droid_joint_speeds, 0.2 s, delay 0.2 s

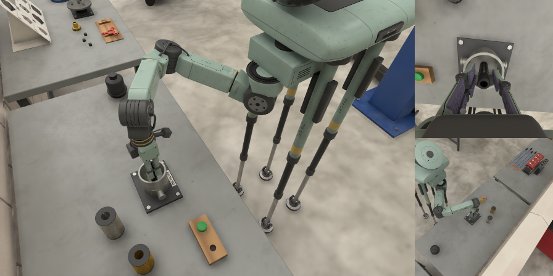R joints 55 103 -75 108 -72 100 -124, 679 11 954, 0 0 -100, 0 -100 0, 35. Torso joints 618. Base. Camera 801 516 1688, -36 -53 -77, -83 55 0

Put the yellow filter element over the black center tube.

[0.00, 0.03, 0.03, -0.02, 0.03, 0.03, -0.01, 0.66, 0.000, 0.000, 0.000, 0.00]
